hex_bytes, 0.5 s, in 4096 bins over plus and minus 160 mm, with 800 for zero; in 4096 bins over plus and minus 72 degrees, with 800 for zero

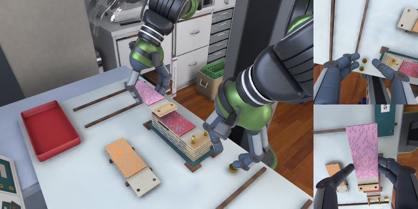R -32 337 501, 0 100 0, 81 0 59, 53, tips 0 -35 145, 12 35 146, -12 35 146. L 130 329 280, 0 100 0, -72 0 69, 28, tips 0 23 145, 12 -22 146, -12 -22 146. Base. Camera 446, -2 60 80, 100 3 0

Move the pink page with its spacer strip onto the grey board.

AB678E7FD800800800B2D8008008008008008008008008007FE8047FE800800800C6C800800800800800800800800800800800800
